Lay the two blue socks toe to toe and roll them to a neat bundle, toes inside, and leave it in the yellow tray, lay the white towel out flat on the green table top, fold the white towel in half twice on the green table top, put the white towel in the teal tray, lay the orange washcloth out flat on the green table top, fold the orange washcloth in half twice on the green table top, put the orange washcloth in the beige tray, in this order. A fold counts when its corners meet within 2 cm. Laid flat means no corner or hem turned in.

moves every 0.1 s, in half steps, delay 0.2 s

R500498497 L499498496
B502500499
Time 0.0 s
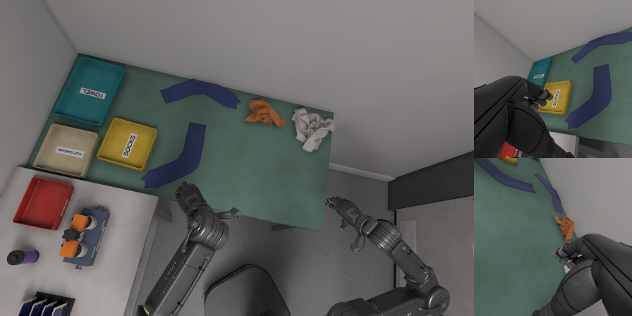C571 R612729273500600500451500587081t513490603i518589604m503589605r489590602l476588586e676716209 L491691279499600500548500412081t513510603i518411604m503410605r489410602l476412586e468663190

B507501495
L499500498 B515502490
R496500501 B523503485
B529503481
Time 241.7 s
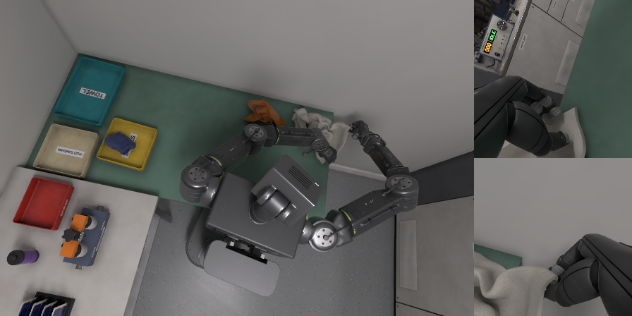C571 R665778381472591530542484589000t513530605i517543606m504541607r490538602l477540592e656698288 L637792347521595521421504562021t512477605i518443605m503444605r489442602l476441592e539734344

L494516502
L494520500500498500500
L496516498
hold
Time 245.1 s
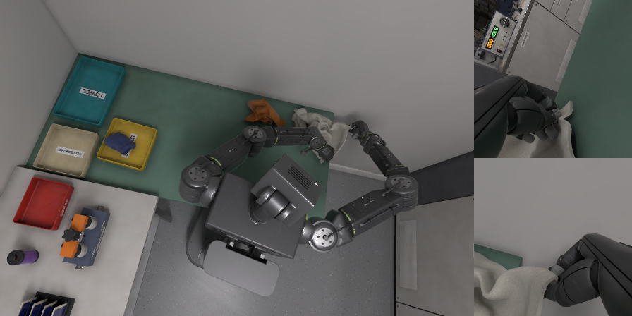C571 R665778381472591530542484589000t513530605i517543606m504541607r490538602l477540592e656698288 L636795349521596519420506560000t512449600i518447604m504466602r489459602l477457592e539736343

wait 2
L496502498
L494500500
L494498500
L494496500
L496494498
L495490497
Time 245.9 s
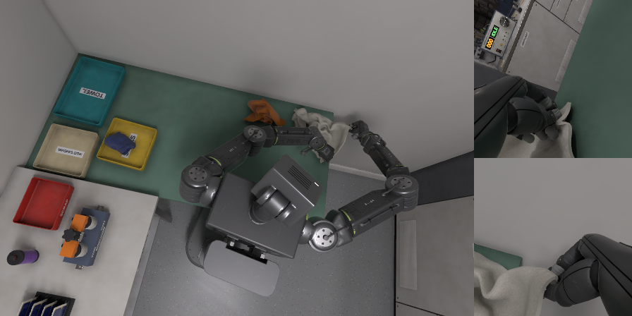C571 R665778381472591530542484589000t513530605i517543606m504541607r490538602l477540592e656698288 L636794349521596519420505560000t512449600i518447604m504466603r489459602l477457592e539736343

L495486497
L492480497
L490474495
L489468494
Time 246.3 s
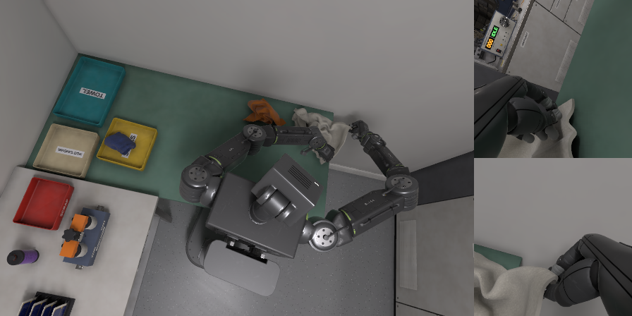C571 R665778381472591530542484589000t513530605i517543606m504541607r490538602l477540592e656698288 L636793349520596519420505560000t512449600i518448604m504466603r489459602l477457592e538735344

L489468494
L490476495t503493496m500497500r500499500l500499500
Lt503494495
hold
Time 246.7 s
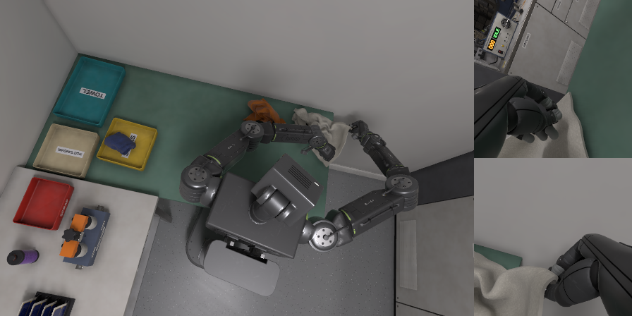C571 R665778381472591530542484589000t513530605i517543606m504541607r490538602l477540592e656698288 L635789348521596520420505560000t512449600i518448604m504466603r489459602l477457592e536733347

hold
Lt502494496
hold
Lt502494497i499507498r500499500l500499500
L500500497500502500500t501504501i499502499m499491502r500493501l499494501
L505502496502506499500t500524505i500492501m498477504r500484501l498485502
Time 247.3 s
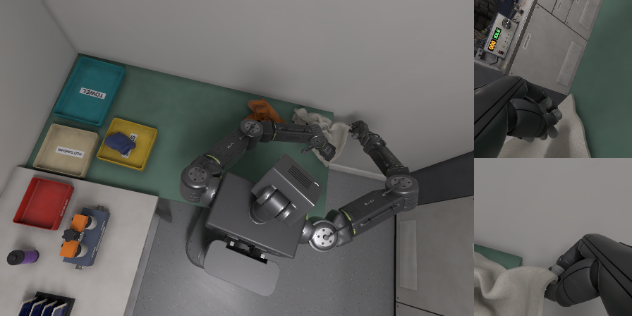C571 R665778381472591530542484589000t513530605i517543606m504541607r490538602l477540592e656698288 L634788348521596519420505560000t513450599i518448604m504465602r489458602l477456592e535733348

L508504493503508500500t500536505i500485501m498470504r500477500l500478500
L509504492504508499500i500486501m500479502r501483499
L508506493504508499500t499521501m501487500l501490499
L506508495504508499500r500494499l501494499
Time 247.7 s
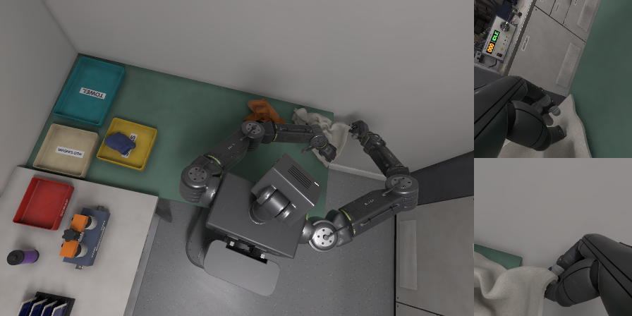C571 R665778381472591530542484589000t513530605i517543606m504541607r490538602l477540592e656698288 L635788347521596519422505562023t513475605i518438605m502441606r489440603l476439593e537733346

L505510496504510499500t500505500
L502512496504508499500i500499500
L500516497503506500500
L500518497
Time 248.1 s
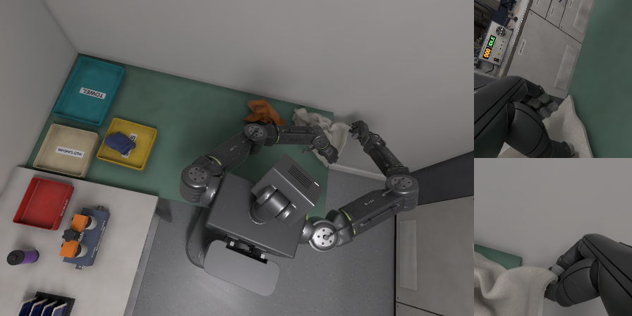C571 R665778381472591530542484589000t513530605i517543606m504541607r490538602l477540592e656698288 L637790347522595521425503566044t512489605i518433605m503432606r489432602l477430592e539733344

L500520497
L499520496
L497514497
hold
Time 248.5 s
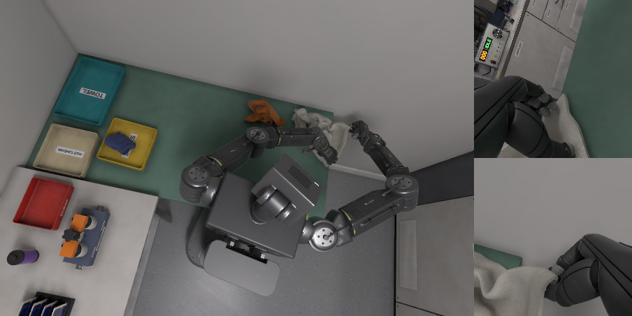C571 R665778381472591530542484589000t513530605i517543606m504541607r490538602l477540592e656698288 L638793347523595521426503567045t513489605i518432605m503432606r489431602l477430592e541735341

hold
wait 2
Lt501495500i501505500m500506500r500505500l500505500
hold
Lm500506500r500505500l500505500
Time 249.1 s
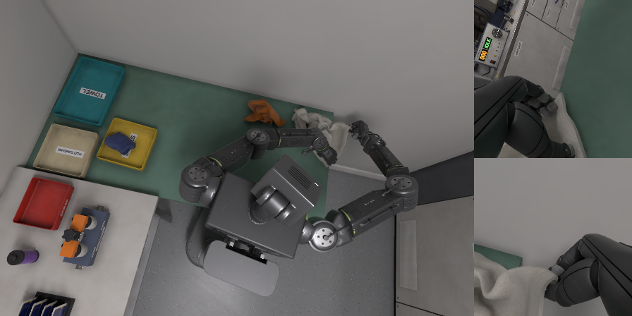C571 R665778381472591530542484589000t513530605i517543606m504541607r490538602l477540592e656698288 L638794347523595521426503567045t512490605i517432605m503432606r489431602l477430592e542735340

Lt501495500i500505500m500506500r500505500l500505500
Li500505500m500506500r500505500l500505500
Lt501495500i500505500m500506500r500504500l500505500
Lt501495500i500505500m500506500r500504500l500505500
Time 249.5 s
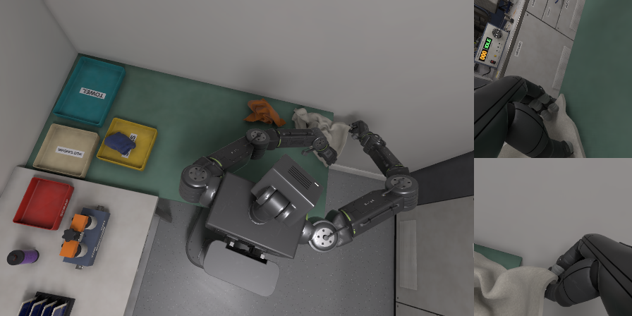C571 R665778381472591530542484589000t513530605i517543606m504541607r490538602l477540592e656698288 L638794347523595521426503567036t512486605i518435605m503440606r489437602l477436592e542735339

Lt501495500i500505500m500506500r500504500l500505500
L494502500t501494500i500505500m500506500r500504500l500505500
Lt501494500i500505500m500507499r500504500l500505500
Lt501494500i501505500m500507499r500504500l500505500
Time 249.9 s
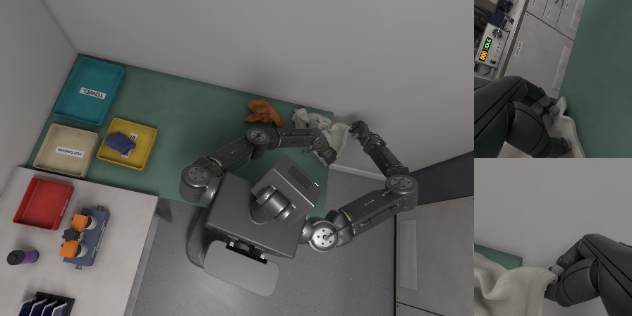C571 R665778381472591530542484589000t513530605i517543606m504541607r490538602l477540592e656698288 L638794347523595521426503567026t512482605i517440605m503447606r489443602l477443592e542735339

Lt500494499i501505500m500506499r500504500l500505500
Lt500493500i500505500m501506500r500504500l500505500
Li500505500m501506500r500504500l500505500
Lt501494500i500505500m500506500r500504500l500505500
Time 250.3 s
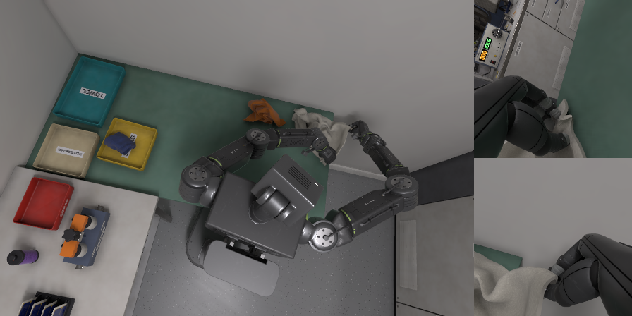C571 R665778381472591530542484589000t513530605i517543606m504541607r490538602l477540592e656698288 L638794347523595521426503567014t512477605i518446605m503454605r489447602l477449592e542735340

Lt501493499i500505500m500506499r500504500l500505500
L494504500t501491499i500506500r500504500l500506500
Lt501496499i500506500r500505500
Lt501495499m500503499r500505500l501503500
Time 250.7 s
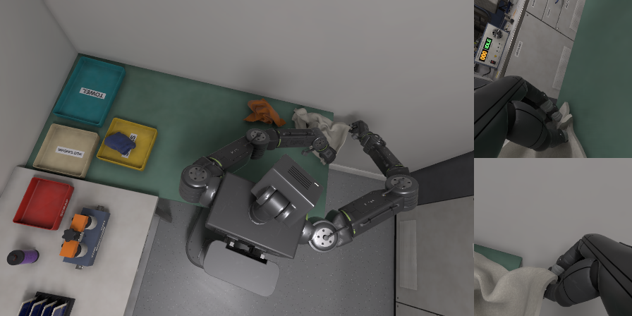C571 R665778381472591530542484589000t513530605i517543606m504541607r490538602l477540592e656698288 L638794346523595521426503567006t512473605i517451606m503459607r489452602l476455592e542735340

Lt501489497i500505498m500505498r500507500
Lt502484495i500507497m501506497
Lt502482495i500507497
hold
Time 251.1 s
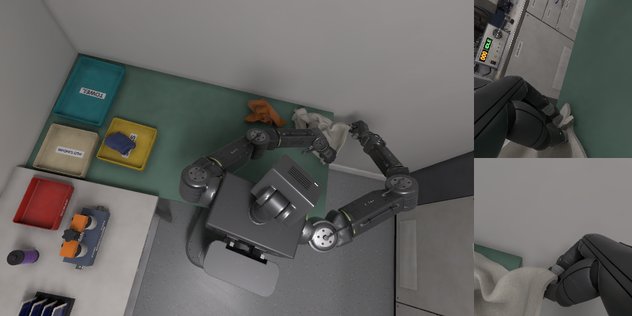C571 R665778381472591530542484589000t513530605i517543606m504541607r490538602l477540592e656698288 L638794346523595521426503567004t512473606i517454606m503460607r489458602l477460592e542735340

Lt502484495
hold
Lt502481494i499508497m500507496
Lt503475490i499512495m501509495
hold
L494504502t504475489
L494502502
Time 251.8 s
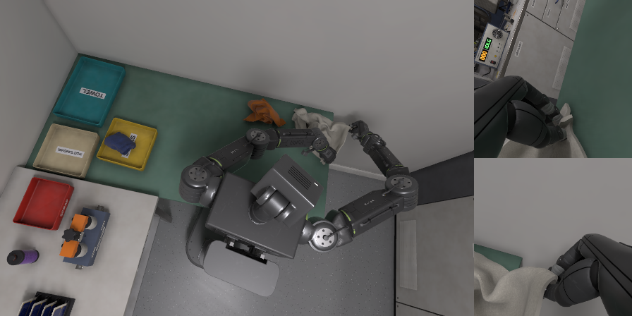C571 R665778381472591530542484589000t513530605i517543606m504541607r490538602l477540592e656698288 L638794346523595521426503567001t511470605i518455605m503458607r489462602l477460592e542735340

L494500502
L496498501
L494494500
L494490500
L492484499
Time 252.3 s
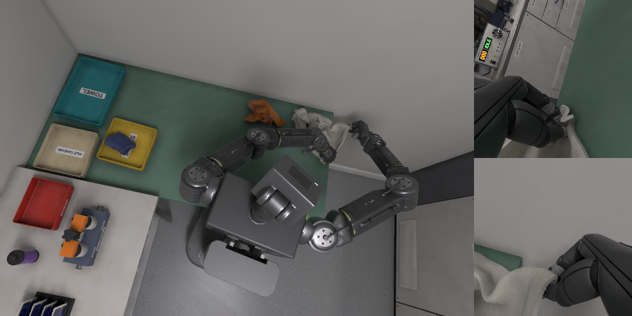C571 R665778381472591530542484589000t513530605i517543606m504541607r490538602l477540592e656698288 L638794347523595521426503567000t513469605i518456605m507458607r489462602l477460592e542735340

L489480496
L482472492
L477468488t502478490
L471462488
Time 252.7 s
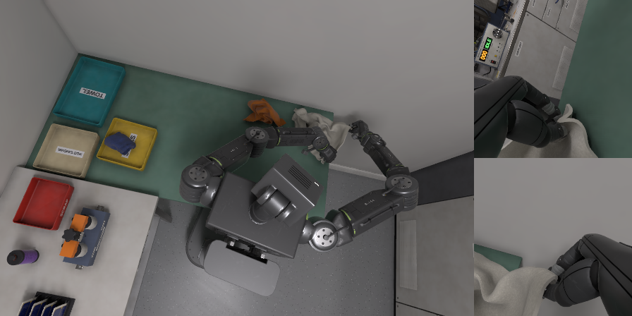C571 R665778381472591530542484589000t513530605i517543606m504541607r490538602l477540592e656698288 L637792347523595521426503567000t513467605i518456605m506462605r489462602l477460592e541735342

L468462488
L474470491
L484482493
hold
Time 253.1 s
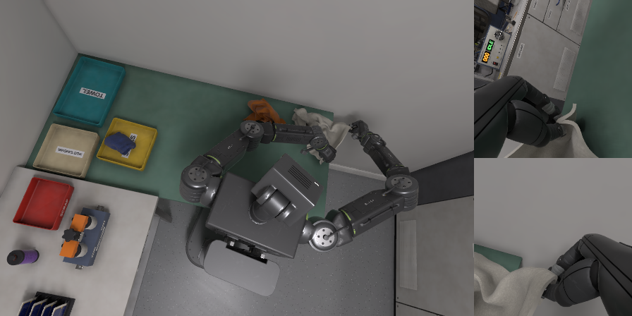C571 R665778381472591530542484589000t513530605i517543606m504541607r490538602l477540592e656698288 L634787345523595521426503567000t513466604i519455605m505465604r489462602l477460592e535733348

hold
hold
hold
R493494498496508493500 L492488497499498498500
R490488498495516485500 L488478492497496500500e492484512
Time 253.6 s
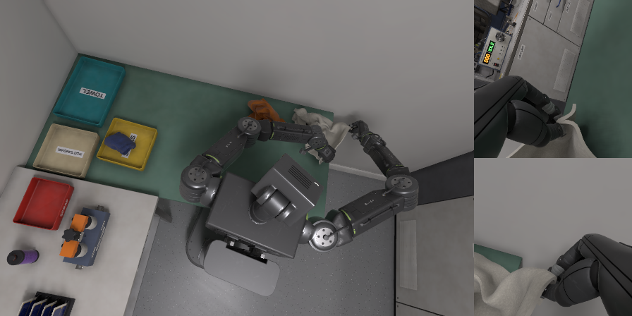C571 R665778381472591530542484589000t513530605i517543606m504541607r490538602l477540592e656698288 L632785345523595521426503567000t513466604i519455605m505465604r489462602l477460592e533732350

R486480496493524480500e503488492 L484466487497494500500
R483472496493526477500 L483460486496494501500
R479466494492528478500e504494489 L481456484494492500500
R476462494492526478500 L480452483494492500500
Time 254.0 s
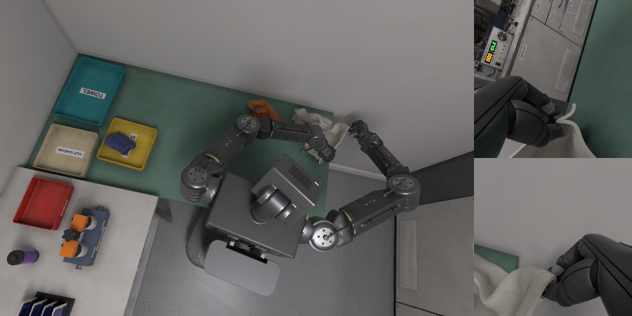C571 R665777381479593530547483587000t513530605i517543606m504541607r490538602l477540592e656697287 L631782344522595520425504566000t513466604i519455605m505465604r489462602l477460592e532730352

R475456492491512487500e504490489 L479448484493490501500
R472448492490496495500e504482486 L477440483493486501500
R468438493491486505500e503476482 L476434481490484501500
R461430494491480508500e503474479 L476428478490482501500
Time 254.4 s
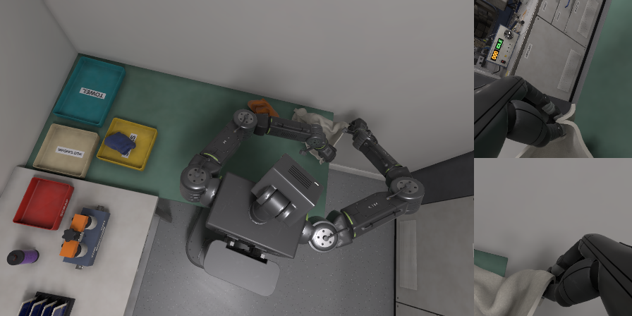C571 R662772381494596527556481580000t513530605i517543606m504541607r490538602l477540592e657695285 L628775342522596519422505562000t513466604i519455605m505465604r489462602l477460592e528726355

R456422495492478509500e503478479 L476422478490482501500
R454416495492476509500e505484478 L475414477492482499500
R452416494492474509500e506494479 L472412477492484499500
R452416491491474508500 L470412478490484501500
